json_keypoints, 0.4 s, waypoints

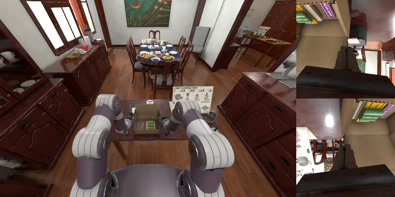R 534 -121 154, 77 20 -60, -29 96 -5, 6. L 536 123 154, 77 -21 -61, 30 95 5, 6. Base. Camera 25 -1 885, 72 -1 -69, -2 -100 0
{"right": {"points": [440.9, -145.4, 226.0, 537.4, -133.9, 154.3, 529.8, -108.9, 153.0]}, "left": {"points": [443.4, 147.9, 226.3, 539.5, 135.7, 154.4, 531.8, 110.7, 153.0]}, "base": [0.0, 0.0, 0.000]}

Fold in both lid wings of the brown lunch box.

{"right": {"points": [418.1, -109.5, 195.2, 524.2, -116.4, 138.8, 523.5, -96.0, 138.5]}, "left": {"points": [419.8, 112.1, 195.5, 525.9, 118.4, 138.8, 525.0, 98.4, 138.6]}, "base": [-0.8, 0.0, 0.001]}
